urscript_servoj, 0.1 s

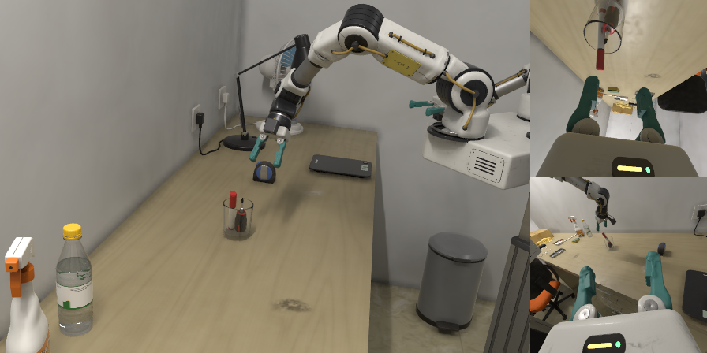R joints 76 77 57 118 28 48 42, 413 -110 301, 21 98 -7, 98 -21 2, 72. L joints 59 61 43 94 97 -74 -36, 399 474 211, -29 52 -81, -86 -51 -1, 53. Torso joints 776. Camera -746 1291 691, 76 -55 -35, -56 -83 8
servoj([1.3305, 1.3441, 0.9898, 2.0593, 0.4950, 0.8317, 0.7404]) # right
rq_move(0) # right
servoj([1.0356, 1.0661, 0.7508, 1.6478, 1.6854, -1.2857, -0.6335]) # left
rq_move(67) # left
set_torso([0.776])

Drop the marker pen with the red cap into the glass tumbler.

servoj([1.3303, 1.3433, 0.9905, 2.0603, 0.4957, 0.8293, 0.7408]) # right
servoj([1.0360, 1.0195, 0.7746, 1.7284, 1.7162, -1.3067, -0.5850]) # left
rq_move(0) # left
